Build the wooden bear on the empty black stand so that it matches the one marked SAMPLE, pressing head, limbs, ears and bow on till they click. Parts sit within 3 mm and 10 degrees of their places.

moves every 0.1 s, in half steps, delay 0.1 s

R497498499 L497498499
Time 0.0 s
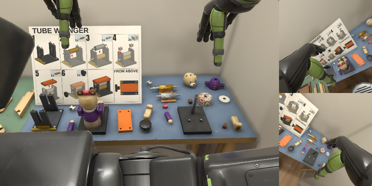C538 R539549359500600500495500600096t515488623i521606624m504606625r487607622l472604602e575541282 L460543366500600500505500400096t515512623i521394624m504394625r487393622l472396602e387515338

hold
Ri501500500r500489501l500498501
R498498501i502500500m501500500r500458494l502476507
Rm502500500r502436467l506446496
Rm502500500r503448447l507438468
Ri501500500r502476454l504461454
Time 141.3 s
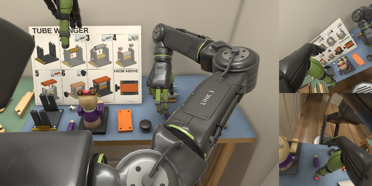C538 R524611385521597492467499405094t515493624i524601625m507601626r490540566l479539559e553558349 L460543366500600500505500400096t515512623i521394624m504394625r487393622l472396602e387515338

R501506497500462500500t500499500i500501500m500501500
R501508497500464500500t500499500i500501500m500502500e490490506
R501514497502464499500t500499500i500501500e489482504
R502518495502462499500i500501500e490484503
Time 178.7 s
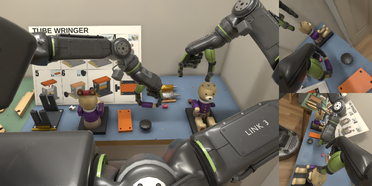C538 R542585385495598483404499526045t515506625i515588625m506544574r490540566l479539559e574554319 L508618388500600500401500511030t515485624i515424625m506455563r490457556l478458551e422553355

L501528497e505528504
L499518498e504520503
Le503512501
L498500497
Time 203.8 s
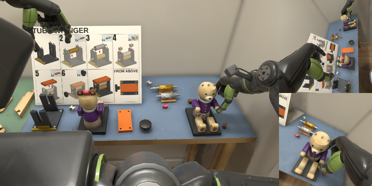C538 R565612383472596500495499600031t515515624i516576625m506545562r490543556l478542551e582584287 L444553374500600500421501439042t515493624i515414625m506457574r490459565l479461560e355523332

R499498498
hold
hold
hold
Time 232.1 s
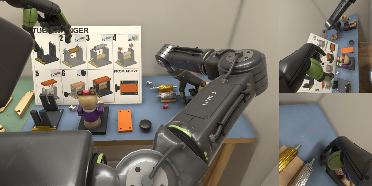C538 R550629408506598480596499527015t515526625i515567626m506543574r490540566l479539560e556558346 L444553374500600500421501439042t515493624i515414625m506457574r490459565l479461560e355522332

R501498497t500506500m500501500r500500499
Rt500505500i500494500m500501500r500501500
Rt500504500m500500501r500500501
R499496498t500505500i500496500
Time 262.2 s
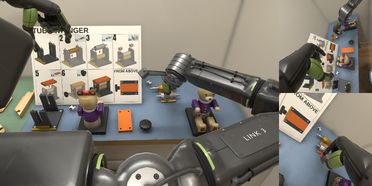C538 R525616399503600505498495600000t515535624i516556626m507545563r490542556l478542551e577563317 L444553374500600500421501439042t515493624i515414625m506457574r490459565l479461560e355523332

R500446496
R499448494
R500452496e500486496
R502452495e501484493
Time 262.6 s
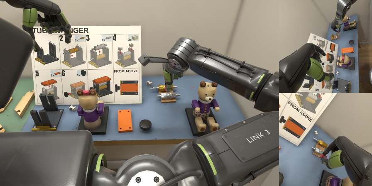C538 R525605399503600505498495600000t515535624i516556626m507545563r490542556l478542551e577561316 L444553374500600500421501439042t515493624i515414625m506457574r490459565l479461560e355523332

R507452492500502500500
R513452490500504500500
R524450489
R532450487500502500500t503514496r500501499
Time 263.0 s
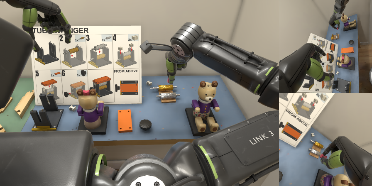C538 R527595398503600505499495600000t515535624i516556626m507545563r490542556l478542551e577558314 L444553374500600500421501439042t515493624i515414625m506457574r490459565l479461560e355523332

R535458485500504500500
R538466486
R539476483500502500500
R540486482502502499500
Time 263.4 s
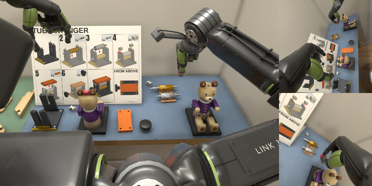C538 R535586395503600505501495600000t515535624i516556626m507545563r490543556l478542551e578560310 L444553374500600500421501439042t515493624i515414625m506457574r490459565l479461560e355523332

R542492481
R546494479499502498500
R546494476
R545494477
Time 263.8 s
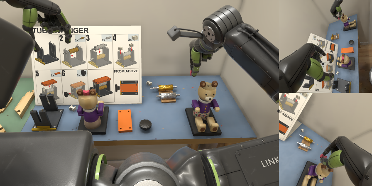C538 R544584391503600506502494600000t516535624i516556626m507545563r490543556l478542551e580565304 L444553374500600500421501439042t515493624i515414625m506457574r490459565l479461560e355523332

R539496483
R533500486
R524508489
R512510493
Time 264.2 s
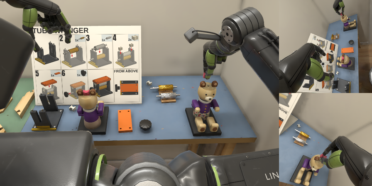C538 R554584387503600505502495600000t516535624i516556626m507545563r490543556l478542551e582569299 L444553374500600500421501439042t515493624i515414625m506457574r490459565l479461560e355523332

R505506497
hold
hold
hold
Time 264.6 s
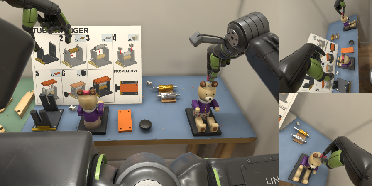C538 R556586387504600505502495600000t516535624i516556626m507545563r490543556l478542551e582571297 L444553374500600500421501439042t515493624i515414625m506457574r490459565l479461560e355523332

R497498499500498500500
R497500499500496500500
R498502501500496500500
R498502501500496500500
R498502501500494500500
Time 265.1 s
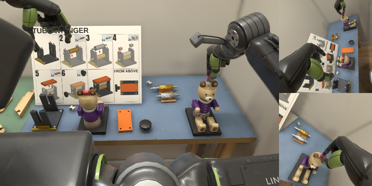C538 R556587387503600505500495600000t516535624i516556626m507545563r490543556l478542551e582571297 L444553374500600500421501439042t515493624i515414625m506457574r490459565l479461560e355523332

R498504501500494500500
R498504501500496500500
hold
R499500498
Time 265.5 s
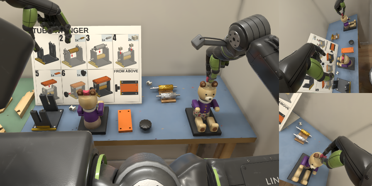C538 R556588387503600505497495600000t516535624i516556626m507545563r490543556l478542551e582571297 L444553374500600500421501439042t515493624i515414625m506457574r490459565l479461560e355523332

hold
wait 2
R497498499
R499500498
R498502497
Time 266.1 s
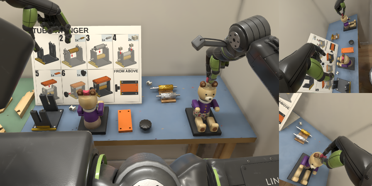C538 R556588387503600505496495600000t516535624i516556626m507545563r490543556l478542551e582572297 L444553374500600500421501439042t515493624i515414625m506457574r490459565l479461560e355523332

R498502497
R499502498
R499502498
R497502499
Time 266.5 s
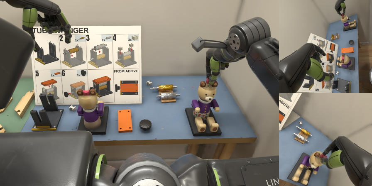C538 R556589387503600505496495600000t516535624i516556626m507545563r490543556l478542551e582572296 L444553374500600500421501439042t515493624i515414625m506457574r490459565l479461560e355523332

R497502499
R497502499
R497502499
hold
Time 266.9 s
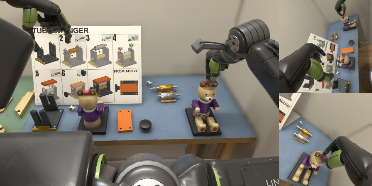C538 R556590387503600505496495600000t516535624i516556626m507545563r490543556l478542551e582572296 L444553374500600500421501439042t515493624i515414625m506457574r490459565l479461560e355523332

R497500499
R497500499
hold
hold
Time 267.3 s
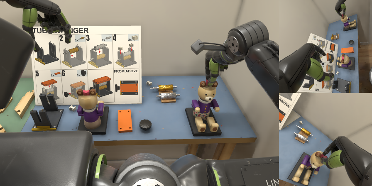C538 R556591387503600505496495600000t516535624i516556626m507545563r490543556l478542551e582573296 L444553374500600500421501439042t515493624i515414625m506457574r490459565l479461560e355523332

R499498498
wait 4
R499498498
hold
R499500498
R498500501
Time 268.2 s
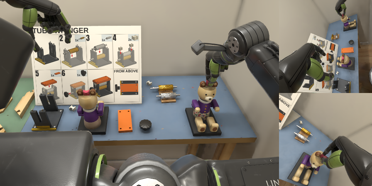C538 R556591387503600505496495600000t516535624i516556626m507545563r490543556l478542551e582573296 L444553374500600500421501439042t515493624i515414625m506457574r490459565l479461560e355523332

R498500501
hold
R499500498
R497500499
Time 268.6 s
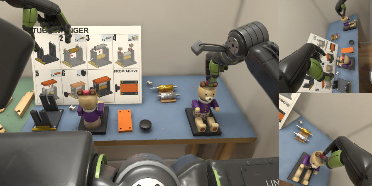C538 R556591387503600505496495600000t516535624i516556626m507545563r490543556l478542551e582573296 L444553374500600500421501439042t515493624i515414625m506457574r490459565l479461560e355523332

R497500499
R497500499
hold
hold
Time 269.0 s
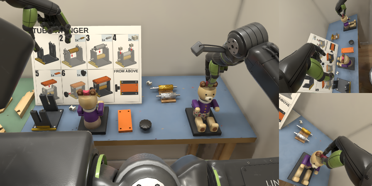C538 R556592387503600505496495600000t516535624i516556626m507545563r490543556l478542551e582573295 L444553374500600500421501439042t515493624i515414625m506457574r490459565l479461560e355523332

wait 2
R499500498
hold
R497500499
R497500499
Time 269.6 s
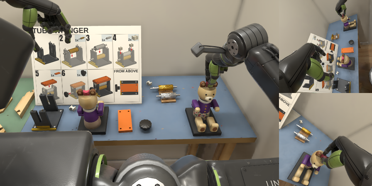C538 R556592387503600505496495600000t516535624i516556626m507545563r490543556l478542551e582573295 L444553374500600500421501439042t515493624i515414625m506457574r490459565l479461560e355523332

hold
R497502499
hold
R498502497
